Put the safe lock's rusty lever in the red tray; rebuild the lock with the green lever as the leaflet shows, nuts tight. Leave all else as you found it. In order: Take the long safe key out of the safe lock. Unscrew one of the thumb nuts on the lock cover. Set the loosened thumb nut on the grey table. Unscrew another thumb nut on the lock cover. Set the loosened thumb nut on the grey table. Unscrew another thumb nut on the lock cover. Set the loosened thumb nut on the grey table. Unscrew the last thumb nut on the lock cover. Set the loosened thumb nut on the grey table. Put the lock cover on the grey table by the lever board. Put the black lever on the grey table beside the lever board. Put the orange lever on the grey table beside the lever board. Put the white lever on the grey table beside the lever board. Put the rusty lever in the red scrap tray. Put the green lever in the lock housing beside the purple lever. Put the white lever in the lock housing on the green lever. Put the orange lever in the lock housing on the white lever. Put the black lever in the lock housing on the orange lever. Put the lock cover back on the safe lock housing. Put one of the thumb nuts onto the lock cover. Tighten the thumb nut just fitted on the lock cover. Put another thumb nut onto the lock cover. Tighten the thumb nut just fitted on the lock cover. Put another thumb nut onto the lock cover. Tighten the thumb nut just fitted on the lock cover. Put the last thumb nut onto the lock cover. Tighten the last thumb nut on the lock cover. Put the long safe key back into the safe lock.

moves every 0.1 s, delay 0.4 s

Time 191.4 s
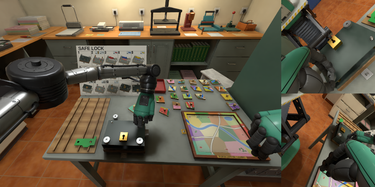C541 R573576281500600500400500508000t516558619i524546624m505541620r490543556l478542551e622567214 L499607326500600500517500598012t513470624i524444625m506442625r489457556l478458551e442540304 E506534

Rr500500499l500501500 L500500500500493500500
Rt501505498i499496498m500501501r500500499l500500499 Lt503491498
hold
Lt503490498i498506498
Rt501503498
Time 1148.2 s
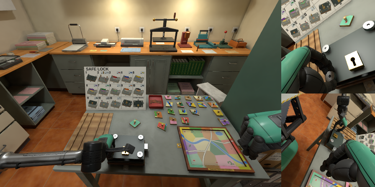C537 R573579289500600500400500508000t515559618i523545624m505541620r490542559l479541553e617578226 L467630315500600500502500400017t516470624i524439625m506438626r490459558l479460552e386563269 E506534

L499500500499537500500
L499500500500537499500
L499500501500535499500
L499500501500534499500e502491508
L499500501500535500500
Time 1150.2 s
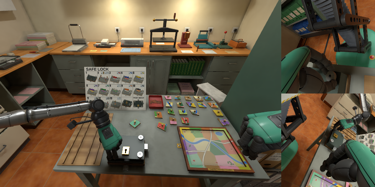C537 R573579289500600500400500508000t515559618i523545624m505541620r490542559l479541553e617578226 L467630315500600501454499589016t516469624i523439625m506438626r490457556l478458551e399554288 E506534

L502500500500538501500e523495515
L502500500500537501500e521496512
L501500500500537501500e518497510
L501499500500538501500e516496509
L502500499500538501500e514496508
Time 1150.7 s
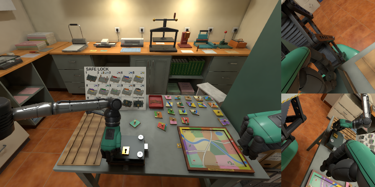C537 R573579289500600500400500508000t515559618i523545624m505541620r490542559l479541553e617578226 L467630315501600501512499599016t515469625i523439625m506437626r490457556l478458551e409553295 E506534

L502499499500536501500e512495506
L501499499500529501500e508495504
L501499499500521501500t498492497i500503499m500505498
L501499499500511501500t499498500i500501500m500502500
L501499499500504500500t500501500i500499500m500499500
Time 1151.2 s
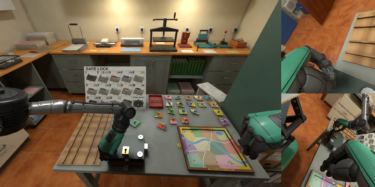C537 R573579289500600500400500508000t515559618i523545624m505541620r490542559l479541553e617577226 L467629314501600500576499565016t515469625i523439625m506437626r490457556l478458551e418550301 E506534

L501499499500501500500t500501500i500498500m500499500
Lt500502500i500498500m500498500
Lt500502500i500498500m500498500
L500500500t500505500i499494500m500494500r500501502l500501501
Lt500506499i500493499m500494499r500501504l500501503
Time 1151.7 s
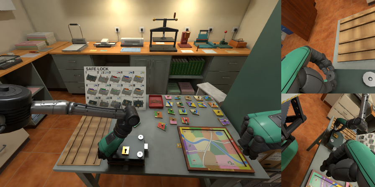C537 R573579289500600500400500508000t515559618i523545624m505541620r490542559l479541553e617578226 L467629314501600500587499549020t515471625i524437626m506436626r490457556l478458551e419549301 E506534

Ll500501503
Lt500502500i500497500r500501506l501501505
Lr500500504
Lr500499503l500500503
Lr500500502l500500502
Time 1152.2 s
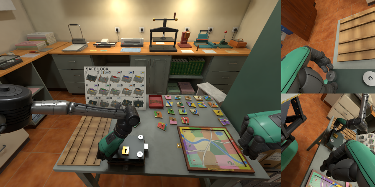C537 R573579289500600500400500508000t515559618i523545624m505541620r490542559l479541553e617578226 L467629314501600500587499549033t515477624i524430625m506429625r490458559l478460553e419549301 E506534

Ll500500502
hold
Lr500501501
hold
Lr500501501l501501501
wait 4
L500500500500492500500
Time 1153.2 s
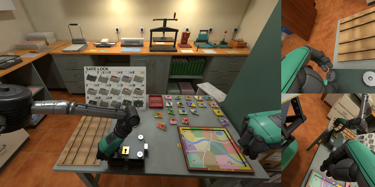C537 R573579289500600500400500508000t515559618i523545624m505541620r490542559l479541553e617578226 L467629314501600500587499549034t515478625i523428625m506429625r490460566l479461560e419549301 E506534

L500500500500483500500
L499500500500469500500
L499500500500458500500e489505494
L499500500500453500500e484504492
L500499500500452499500e480504489
L500500500500452499500e476505486
L499499500500451499500e473502483
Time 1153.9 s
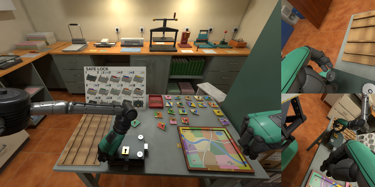C537 R573579289500600500400500508000t515559618i523545624m505541620r490542559l479541553e617578226 L467630314500600500560500580034t515478625i523428625m506429625r490460566l479461560e416552300 E506534

L499500499500451499500e470502480
L500499500500452499500e469500477
L500500499500452499500e469499475
L500500500500452499500e468496472
L500500500500452499500e469495470
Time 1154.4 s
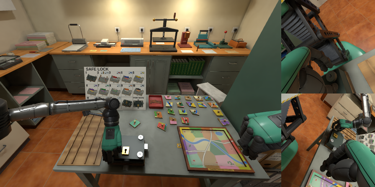C537 R573579289500600500400500508000t515559618i523545624m505541620r490542559l479541553e617578226 L468630315500600501476499597034t515478625i523428625m506429625r490460566l479461560e404553292 E506534

L500500500500451500500e471493468
L500500499501451500500e474491468
L500500499501453499500
L500500499501457499500
L500500499501460499500
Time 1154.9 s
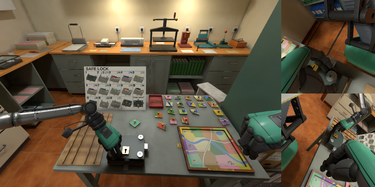C537 R573579289500600500400500508000t515559618i523545624m505541620r490542559l479541553e617578226 L467630315499600500410499543034t515478625i523428625m506429625r490460566l479461560e389551278 E506534

L501499499501463500500
L501499499500464500500
L501499499501464499500e495509485
L501499499501462499500e497517485
L500499499500460500500e501519492
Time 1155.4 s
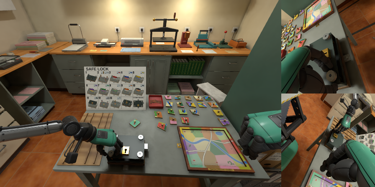C537 R573579289500600500400500508000t515559618i523545624m505541620r490542559l479541553e617578226 L467630315499600500406499467034t515478625i523428625m506429625r490460566l479461560e380548266 E506534

L500499501501457500500
L501499501501454500500
L502499501501452500500
L501500500500451501500
L500500500500451501500
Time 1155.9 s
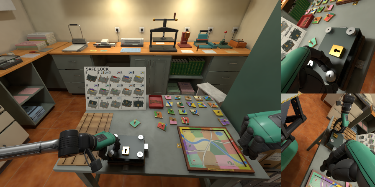C537 R573579289500600500400500508000t515559618i523545624m505541620r490542559l479541553e617578226 L467630315500600499450499414034t515478625i523428625m506429625r490460566l479461560e380555261 E506534

L500500500500451501500e536534526
L500500499500456501500t500497500i500501500m500501500e535527524
L501499500500468502500t500493498i500503499m500503499r500500499l500499499
L501500499499481501500t500499500i500502500m500501500r500499500l500499500
L500500499499491501500
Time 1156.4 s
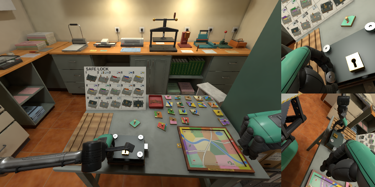C537 R573579289500600500400500508000t515559618i523545624m505541620r490542559l479541553e617578226 L467630315502600500535500406034t515478625i523428625m506429625r490460566l479461560e392572271 E506534

Lr500500501
Ll500501500
Lt500495500i500505500m500505500
Lt500494500
Lt500494500i500505500m500505500
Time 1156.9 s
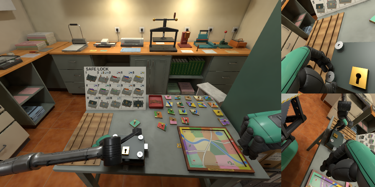C537 R573579289500600500400500508000t515559618i523545624m505541620r490542559l479541553e617578226 L467629314501600500564500423030t515476625i523430625m506430625r490459566l479460560e400578275 E506534

Lt500495500i500505500m500505500
Lt500500499i500505500m500505500
Li500505500m500500499
Lt500495499i500501500m500502499
Lt501488498i499503499m500504498r500500498l500499499
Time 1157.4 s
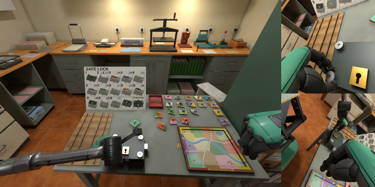C537 R573579289500600500400500508000t515559618i523545624m505541620r490542559l479541553e617578226 L467629314500600500564500423020t515471625i523437625m506435626r490460566l479461560e400578275 E506534

Lt501485497i499504498m500506498r500500497l501500497
Lt501487497r500500497l501500497
Li499505498m499507498r500500497l501500497
Lr500500497l500500497
L500500500500504500500r500500497
L499500500500511500500r500500497l500500498
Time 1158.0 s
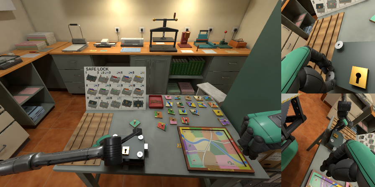C537 R573579289500600500400500508000t515559618i523545624m505541620r490542559l479541553e617578226 L467629314500600500563500423017t515469625i524438625m507436625r490460564l479461557e400578275 E506534

L499500500500521500500r500499497l500499498
L499500500500530500500t500487496i500505498
L499500500500535500500t499485495i499506498m500507497r500499498l500499498
L499500500500537500500t499483495i499507498r500499498
L499500500500537500500l500499499
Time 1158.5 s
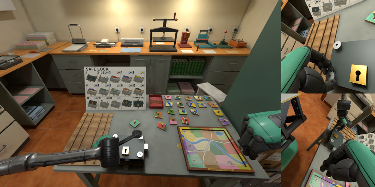C537 R573579289500600500400500508000t515559618i523545624m505541620r490542559l479541553e617578226 L467630314500600500550500414016t517469625i523439625m506437625r490460559l479461553e397575274 E506534

L499500500500538499500t498484495r500499499e478470483
L499500501500538499500r500499499l500499499e481471484
L499500501500537499500e485475486
L499501500500537499500
L499501500500538500500
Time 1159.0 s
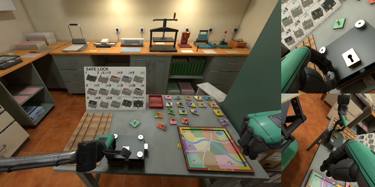C537 R573579289500600500400500508000t515559618i523545624m505541620r490542559l479541553e617578226 L467630315499600500487499401016t517469625i524439625m506437625r490458557l478459551e384562265 E506534

L499501501500537500500
L499501501500536499500
L499500502500536499500
L499501502500536499500
L499501502500536500500t497484495r499499500
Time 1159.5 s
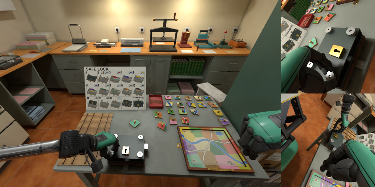C537 R573579289500600500400500508000t515559618i523545624m505541620r490542559l479541553e617578226 L467630315499600500427499431015t516469625i524439625m506437625r490458556l478458551e379552261 E506534

L500500502500536500500
L500500502500537499500
L500500502500538499500
L501500502500538500500e517507525
L501500502500538500500
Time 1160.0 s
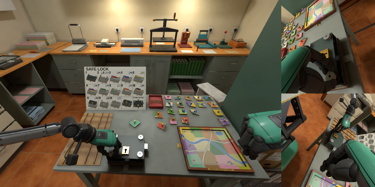C537 R573579289500600500400500508000t515559618i523545624m505541620r490542559l479541553e617578226 L467630315499600500401499489015t516468624i524439625m506437625r490457556l478458551e381552266 E506534

L501500502500538500500
L502500501500537500500
L502500501500537500500
L502500501499538501500
L502500501500538501500e526502524
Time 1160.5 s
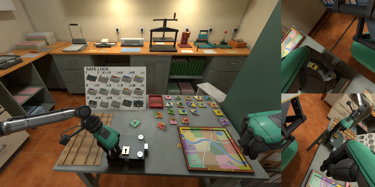C537 R573579289500600500400500508000t515559618i523545624m505541620r490542559l479541553e617578226 L467630315500600501416499554015t516468624i524439625m506437625r490457556l478458551e390556278 E506534

L502500501500538501500e525499522
L502499501500538500500e525500519
L502499500500538500500e524500517
L502500500500538501500
L503500500500538501500
